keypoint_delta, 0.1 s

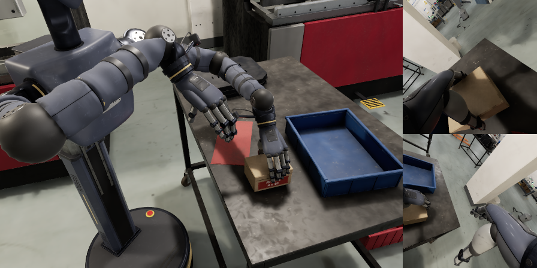R -10 420 572, 0 100 0, 84 0 -54, 96, tips 15 -12 123, 21 106 124, 4 106 125, -13 107 122, -28 104 102. L 163 700 700, 0 100 0, -22 0 97, 96, tips 15 11 123, 21 -107 123, 4 -102 125, -13 -102 122, -28 -105 101. Camera 1616, -5 61 79, 100 8 0

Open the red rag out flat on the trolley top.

R499500500500499501500499501 L495484525502498491497500512t499468504i499523505m500505500r500505501l500499500
